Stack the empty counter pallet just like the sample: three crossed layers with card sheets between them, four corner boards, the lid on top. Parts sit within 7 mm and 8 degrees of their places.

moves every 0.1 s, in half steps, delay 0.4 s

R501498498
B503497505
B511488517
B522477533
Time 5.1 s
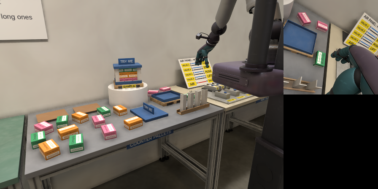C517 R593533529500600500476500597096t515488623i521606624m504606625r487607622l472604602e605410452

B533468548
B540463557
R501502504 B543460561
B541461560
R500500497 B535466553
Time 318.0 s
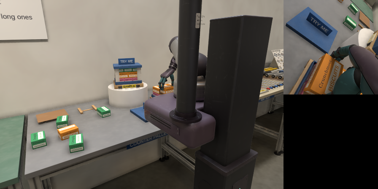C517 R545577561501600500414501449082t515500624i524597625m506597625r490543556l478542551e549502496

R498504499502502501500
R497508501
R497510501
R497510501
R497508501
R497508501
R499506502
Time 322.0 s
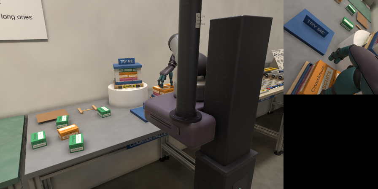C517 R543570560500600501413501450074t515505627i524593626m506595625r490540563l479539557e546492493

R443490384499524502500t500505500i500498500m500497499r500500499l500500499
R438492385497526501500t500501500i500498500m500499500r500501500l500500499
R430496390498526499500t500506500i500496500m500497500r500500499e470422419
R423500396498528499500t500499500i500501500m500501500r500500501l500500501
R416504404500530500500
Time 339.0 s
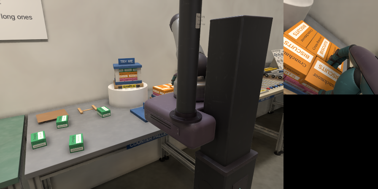C517 R564578572490598515450482585053t515510624i524578626m506578625r490543556l478542551e548476486

hold
Rt500506500i500497499m500497499
Rt500501500i500499500m500499500
Rt500498500i500502500m500502500
Rt500496500i500505500m500505500
Rt500491500i500513500m500513500r500499502l500499501
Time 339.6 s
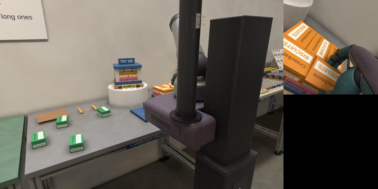C517 R563578572490598515450482585054t515510624i524578625m506578625r490543556l478542551e548476486

Ri500512500m500512500r500497503l501497503
Rt500497500i500507500m500507500r500498506l500499504
Rr500499504l500499503
Rl500501504
Rr500500502l501499504
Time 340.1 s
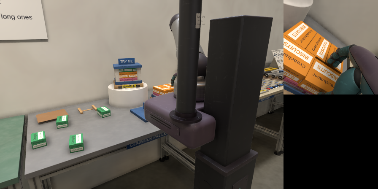C517 R563578572490598515450482585074t515501624i524590626m506590625r490541558l478540552e548476486

Rr500500502l501499504
Rr500500502
Rr500500502
Rr500500502
R501500498502500501500r500500502
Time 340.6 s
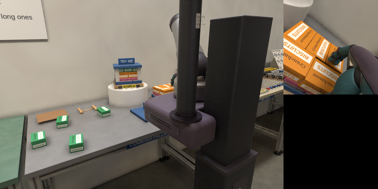C517 R563578572490598515450482585075t515502624i524592626m506591625r490540563l479539559e548476486

R500502500509500504500
R499504502514500508500
R496504505514500508500
R493502506
R495500507
R493500506
R496500505
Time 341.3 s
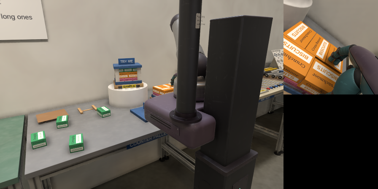C517 R563578573488597520451477584075t515502624i524592626m506591625r490540566l479539560e550477486

R494500504
Rt500501500
hold
hold
hold
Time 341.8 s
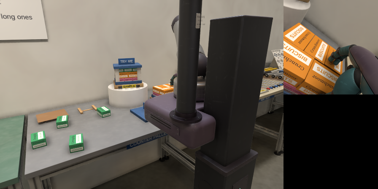C517 R562579575487597522451474583075t515502624i524592626m506591625r490540566l479539560e551478487

R502494494
R504490491
R507482488t500502500
R507472488t500501500
R507454488
R505438483t500499500
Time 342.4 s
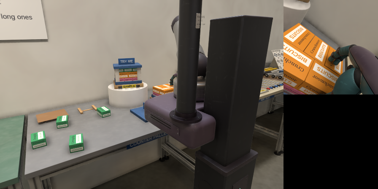C517 R562578575486596522451474583075t515502624i524592626m506591625r490540566l479539560e551477487

R504430467
R505432450
R501444438
R499456437
R498468445
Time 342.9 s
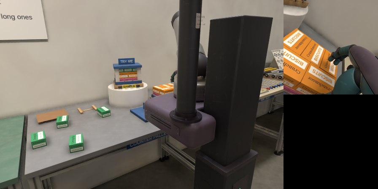C517 R563570572487596523451474583074t515502624i524592626m506591625r490540566l479539560e550471483

R500476457
R500482468
R501488475
hold
hold
